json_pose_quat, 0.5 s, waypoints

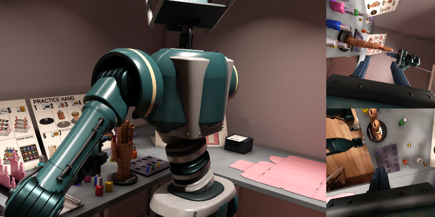R 335 -237 261, 4 -1 -100, 100 0 4, 2. L 291 43 183, 38 -93 0, 0 0 100, 56. Base. Camera -479 772 527, 58 -79 -18, -79 -60 7
{"right": {"position": [0.335, -0.237, 0.261], "rotation": [0.015, 0.706, 0.708, 0.010], "gripper": 0.002}, "left": {"position": [0.291, 0.043, 0.183], "rotation": [0.693, 0.694, 0.136, 0.136], "gripper": 0.056}, "base": [0.000, 0.000, 0.000]}

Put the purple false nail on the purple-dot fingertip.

{"right": {"position": [0.342, -0.163, 0.284], "rotation": [0.013, 0.706, 0.708, 0.012], "gripper": 0.000}}
